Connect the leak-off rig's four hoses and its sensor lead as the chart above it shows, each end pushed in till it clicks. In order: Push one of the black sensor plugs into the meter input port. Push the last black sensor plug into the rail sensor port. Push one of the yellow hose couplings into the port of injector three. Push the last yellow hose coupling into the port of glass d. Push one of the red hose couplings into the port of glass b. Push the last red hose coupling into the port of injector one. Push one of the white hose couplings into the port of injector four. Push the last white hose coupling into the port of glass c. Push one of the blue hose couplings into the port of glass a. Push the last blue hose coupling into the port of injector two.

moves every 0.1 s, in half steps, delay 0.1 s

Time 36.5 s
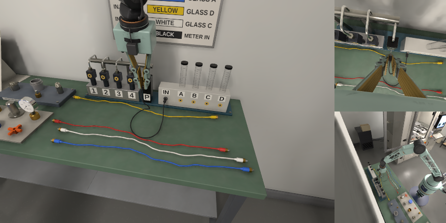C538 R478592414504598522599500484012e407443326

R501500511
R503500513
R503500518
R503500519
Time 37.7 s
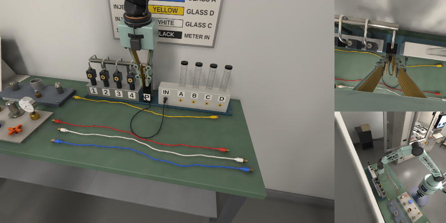C538 R479592420503598518599500484012e408447331

R500500500
hold
hold
R499498502500498500514
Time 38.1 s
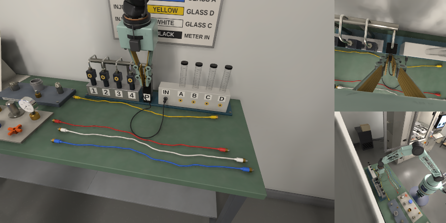C538 R479592420504598520599500484012e407446330

hold
hold
R498500499500500500500
hold
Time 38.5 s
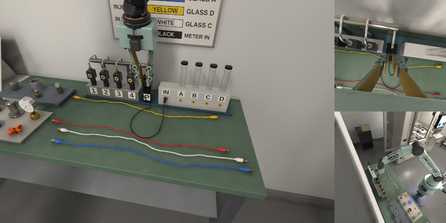C538 R479592420503598520599500484026e407446330

R500500500
hold
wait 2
R497478497500496500500
R492454492500492500500
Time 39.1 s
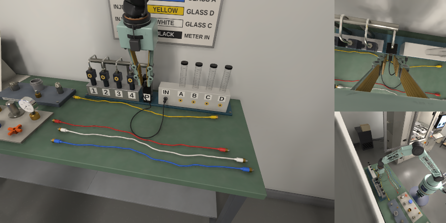C538 R479592420503598520599500484026e407446330

R472436488501480498500
R449440488501470496500
R430450489501466496500
R424458489501464496500
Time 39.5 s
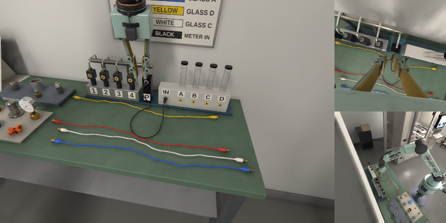C538 R473581418503598521600498498026e401439325

R425472492501462498500
R424482498501462498500
R425494500501462498500
R425504502500464500500
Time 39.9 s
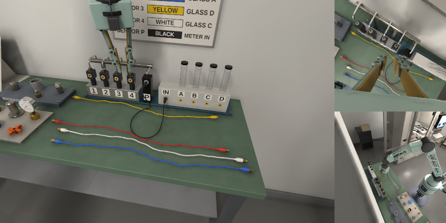C538 R457574416501597523597493524026e391430320

R428514507502464501500
R429518507502462501500
R427522509502462501500
R426524511504462499500
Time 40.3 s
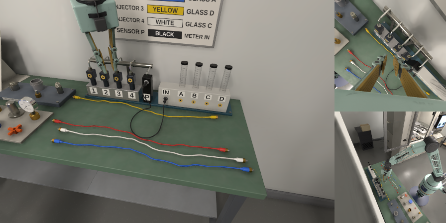C538 R442576417497597524587491549026e385427320

R427526509504464499500
R429526509504464501500
R428528511504462501500
R428532513504462501500
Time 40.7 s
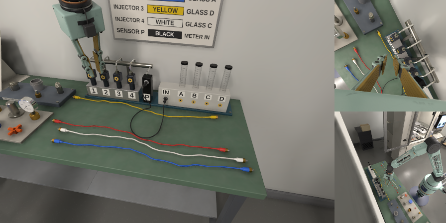C538 R426582419492596525570488570026e381426322

R425538517504464501500
R424546518506464502500
R423554524506462502500
R424558527506464502500
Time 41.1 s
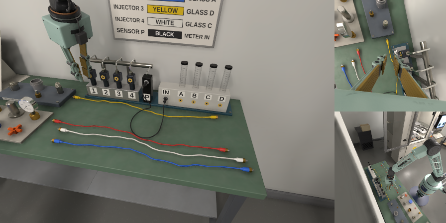C538 R410590423486596525548485586026e377428328

R430562528503468503500
R441560525503474503500
R457544521503480503500
R471528515504488501500
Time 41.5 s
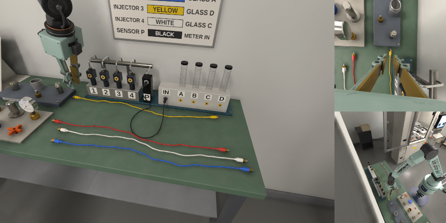C538 R396602428480595522527483595026e376435338

R486512506504494501500
hold
hold
hold
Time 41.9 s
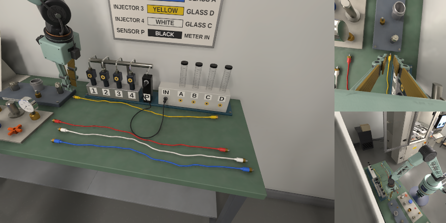C538 R392606430478595523520482596026e375437341

R501516504
R502534507499502502500
R504552509
R506554510500502500500
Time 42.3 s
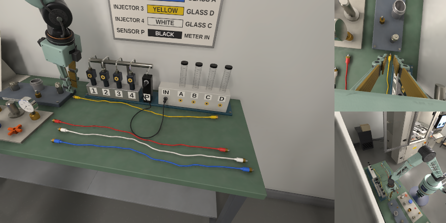C538 R392610431478595523521482596026e376439343

R504548509
R502536507
R501524502
R501518502
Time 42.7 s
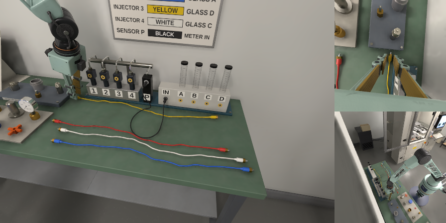C538 R393620433477595522522483596026e379446349

R499512502
hold
hold
R500504500502500501474
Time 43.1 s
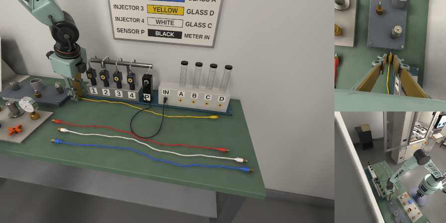C538 R393622433478595523522482596026e380447350

hold
hold
hold
hold
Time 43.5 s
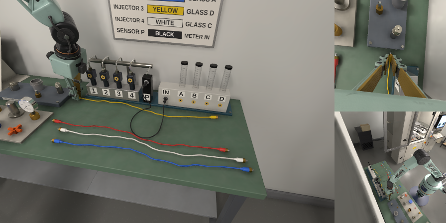C538 R393622433478595523522482596013e380447350

hold
hold
hold
hold
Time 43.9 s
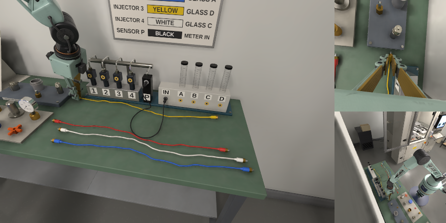C538 R393622433478595524522481596012e380447350

R499480496498506499500
R501458488498512499500
R510436470498522501500
R521430456496530501500
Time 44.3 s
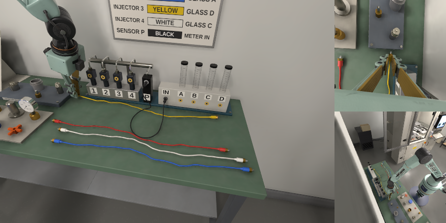C538 R393616431479595524528482594012e379444348

R525432447493536502500
R528438445493536502500
R530444444493536502500
R532444445493536502500
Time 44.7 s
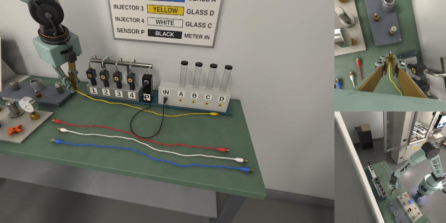C538 R399603420485595527552484584012e376432334

R534448451493536502500
R538458459493536504500
R542466468493536504500
R544474475493536502500
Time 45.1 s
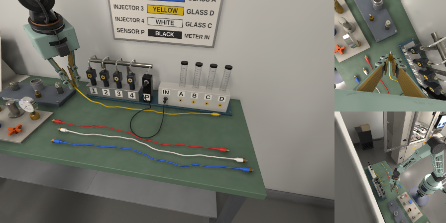C538 R406592410489595528573488567012e374423321

R549482480495536503500
R553490488495536503500
R557498495495536503500
R560502500496538501500
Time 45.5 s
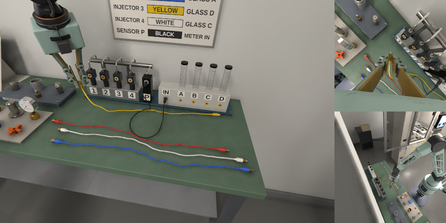C538 R417589407493596527588493546012e375421317

R562504501498538501500
R562504503499536502500
R560504502499536502500
R559504504499538502500
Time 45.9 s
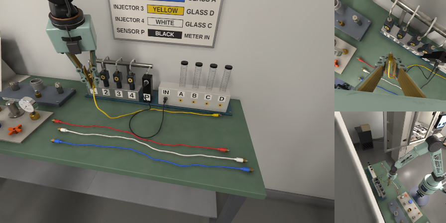C538 R430589407497596526598497521012e381424317

R556504509500538500500
R550508520500536500500
R536512543500532500500
R525514561499526502500
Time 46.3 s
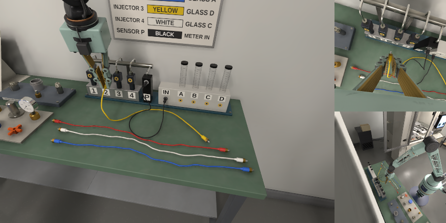C538 R441590410502597526600500494012e386427320

R513510558500516500500
R507504541502508499500
R500500521
R498498508
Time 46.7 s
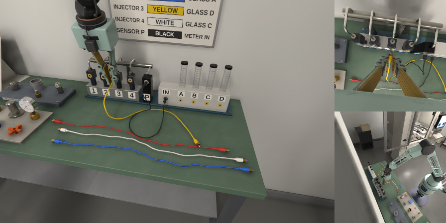C538 R444592420504597525599500483012e388433327

R499500502
hold
hold
hold
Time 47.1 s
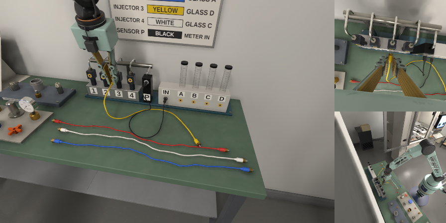C538 R444592421504597526599500484012e387433327

hold
R499500504498504499500
R500500508496508499500
R502500509
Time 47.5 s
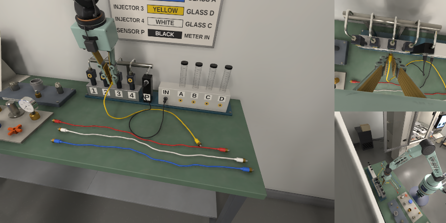C538 R443592421505597525598500482012e387433328

R502500507498504499500
R502500509
R503500513
R503502513
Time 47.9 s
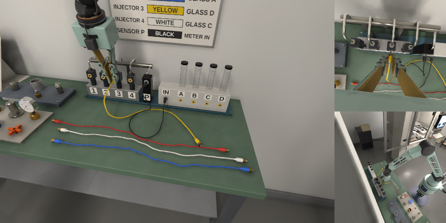C538 R444592423506597524598499479012e387434329

R504500516
R504500516
R503500518
R503500518504500499500
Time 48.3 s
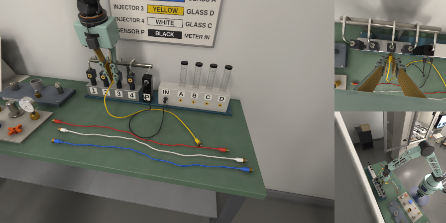C538 R444592424505597522598500479012e387435331

R505500518
R503500511
hold
R501500504
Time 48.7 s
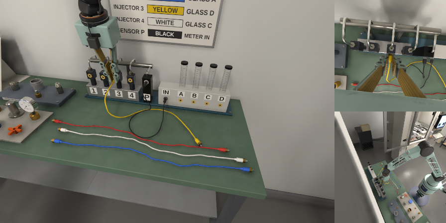C538 R444592425504597523598500480012e388435332

R502500501
R500500500
hold
hold
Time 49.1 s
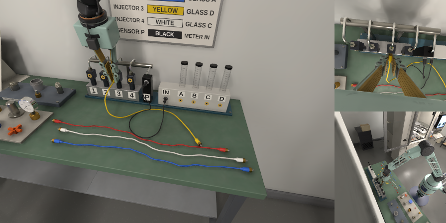C538 R444592425505597524598500479012e387435331

R500500500500500500514
hold
hold
hold
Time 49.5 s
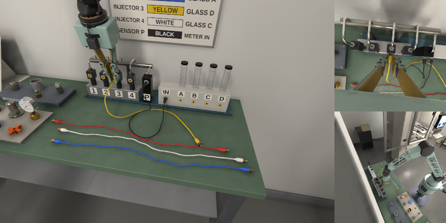C538 R444592425505597524598500479017e387435331

hold
hold
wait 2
R501476496500506500500
R503454488500514500500
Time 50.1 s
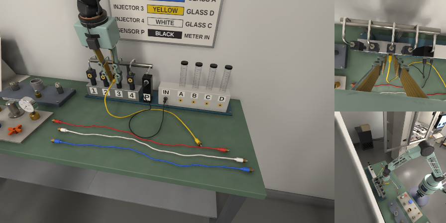C538 R444592425505597524598500479026e387435331

R514450479502524501500
R530468475502534501500
R543484471502538501500
R546490469502538501500
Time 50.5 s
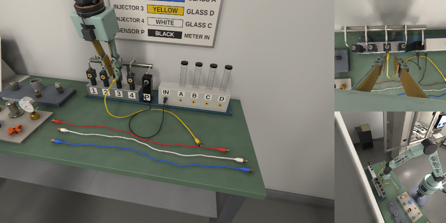C538 R447584421509597524593501463026e385430325

R548496470500538500500
R547496472500540500500
R548496470501540498500
R548498470501538498500
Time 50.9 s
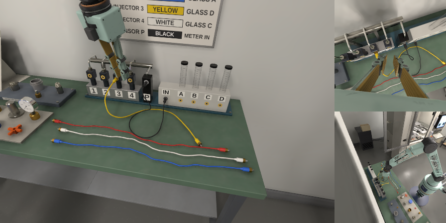C538 R457582415514596522579502439026e387429322

R545500471501538498500
R548502470501538496500
R548504470501538496500
R545506471501540498500
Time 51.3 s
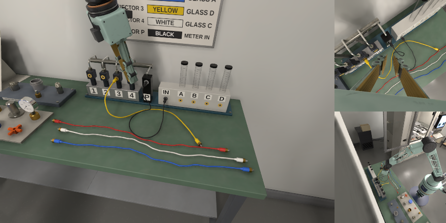C538 R467582409520596519559503419026e390429320

R545508471501540498500
R546510469499538496500
R546508469499538496500
R547510472499538496500
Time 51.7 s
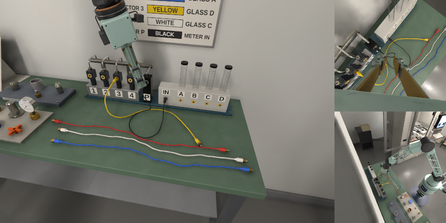C538 R477584402525596513533504406026e393431320

R547508472501538496500
R545510471501540496500
R544510469499540498500
R546510469499538496500
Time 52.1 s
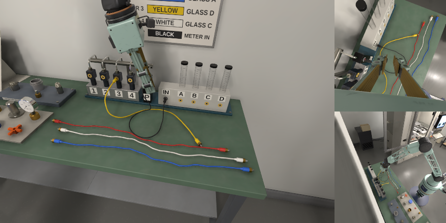C538 R487586396529595506505505400026e398434321

R548508470499538496500
R545508471499538496500
R545510471499538496500
R546510469499538496500
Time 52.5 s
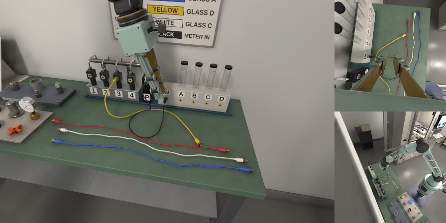C538 R497587390531595498477505403026e403438323

R548510470499538496500
R547514472499538498500
R548518470499540496500
R549522466499540496500
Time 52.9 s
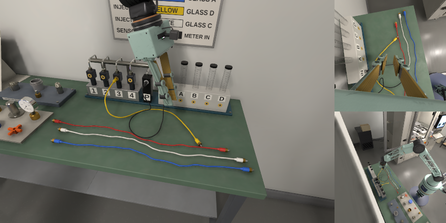C538 R506590383530595489451506413026e410444324

R551528466499538496500
R553532467499536496500
R555538466497538495500
R554542463497538497500
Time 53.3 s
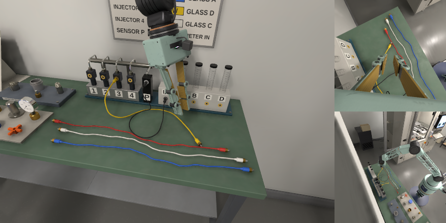C538 R517595376527594481428507431026e419452326

R551544466499536496500
R548540468499532496500
R536530477499522496500
R523520486499514498500
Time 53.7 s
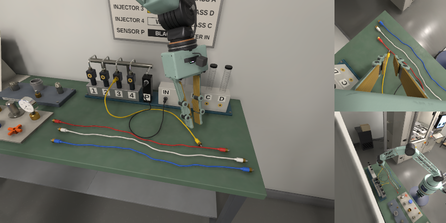C538 R528604369522594473412507452026e430464328

R510506493
R505504497499502498500
hold
hold
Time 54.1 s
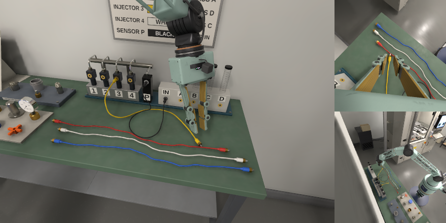C538 R531607367520594471409507458026e433468328

R502524501
R504550501
R506566502
R504560501
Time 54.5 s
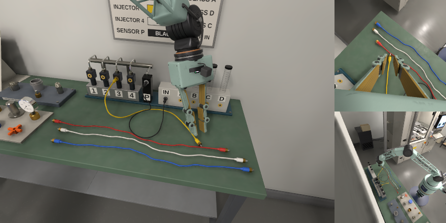C538 R532611367521593471409507458026e435471329

R502546501
R502534501
hold
R502506501
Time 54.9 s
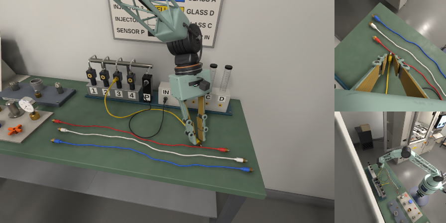C538 R532622367521593471409507458026e438477332

R500504500
hold
R500504500501500498474
hold
